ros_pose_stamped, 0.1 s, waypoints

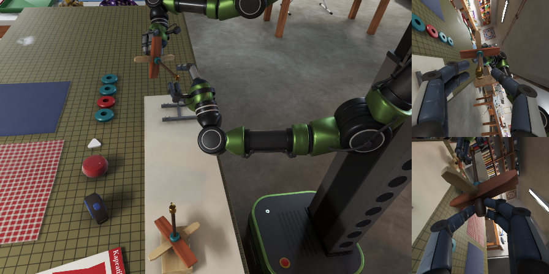R 671 -273 233, 25 96 -10, 30 2 95, 13, tips 0 -16 145, 12 15 145, -12 13 146. L 596 -114 241, 44 -90 -3, -34 -20 92, 38, tips 0 28 146, 12 -27 146, -12 -27 146. Base. Camera 638 618 712, -13 -71 -70, -99 14 4
right_pose: {position: {x: 0.6712, y: -0.2735, z: 0.2326}, orientation: {x: -0.196, y: -0.715, z: -0.671, w: 0.012}}
right_gripper: {position: 0.0129}
right_thumb: {thumb_x: 0.0000, thumb_y: -0.0160, thumb_z: 0.1448}
right_index: {index_x: 0.0115, index_y: 0.0148, index_z: 0.1450}
right_middle: {middle_x: -0.0115, middle_y: 0.0132, middle_z: 0.1461}
left_pose: {position: {x: 0.5964, y: -0.1140, z: 0.2409}, orientation: {x: 0.718, y: 0.021, z: 0.291, w: 0.632}}
left_gripper: {position: 0.0378}
left_thumb: {thumb_x: 0.0000, thumb_y: 0.0278, thumb_z: 0.1457}
left_index: {index_x: 0.0115, index_y: -0.0273, index_z: 0.1461}
left_middle: {middle_x: -0.0115, middle_y: -0.0269, middle_z: 0.1463}
base: {forward: 0.0000, left: 0.0000, turn_left: 0.000}

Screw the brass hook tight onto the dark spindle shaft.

right_pose: {position: {x: 0.6721, y: -0.2735, z: 0.2323}, orientation: {x: -0.196, y: -0.715, z: -0.671, w: 0.013}}
right_gripper: {position: 0.0000}
right_thumb: {thumb_x: 0.0000, thumb_y: -0.0011, thumb_z: 0.1392}
right_index: {index_x: 0.0115, index_y: 0.0021, index_z: 0.1401}
right_middle: {middle_x: -0.0115, middle_y: 0.0007, middle_z: 0.1411}
left_pose: {position: {x: 0.5971, y: -0.1136, z: 0.2406}, orientation: {x: 0.718, y: 0.021, z: 0.291, w: 0.631}}
left_gripper: {position: 0.0329}
left_thumb: {thumb_x: 0.0000, thumb_y: 0.0228, thumb_z: 0.1457}
left_index: {index_x: 0.0115, index_y: -0.0233, index_z: 0.1471}
left_middle: {middle_x: -0.0115, middle_y: -0.0229, middle_z: 0.1472}
base: {forward: 0.0002, left: 0.0000, turn_left: 0.000}
